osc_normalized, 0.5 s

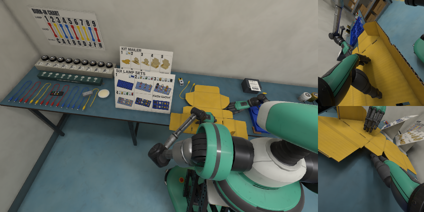R 526 -169 788, 0 7 -100, -7 99 7, 30, tips 56 104 74, 26 144 97, 5 153 102, -18 145 98, -40 123 85. L 374 82 834, 26 0 -96, -12 99 -3, 96, tips 15 12 123, 22 -106 124, 4 -107 125, -12 -107 122, -28 -105 102. Base. Camera -171 385 1746, 58 4 -82, 13 -99 5

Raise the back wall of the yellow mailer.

[0.000, 0.000, 0.000, 0.000, 0.000, 0.000, 0.40, -0.003, 0.006, 0.002, 0.000, 0.000, 0.000, 0.000, 0.000, 0.000, 0.000, 0.009, -0.002, 0.000, 0.000, 0.000, 0.001, 0.001, -0.091, 0.000, 0.000, 0.000, -1.00, 0.000, 0.000, 0.000, 0.000, 0.000, 0.000, 0.000, 0.000, 0.000, 0.000, 0.000, 0.000, 0.000, 0.000, 0.000, 0.000, 0.000, 0.000]
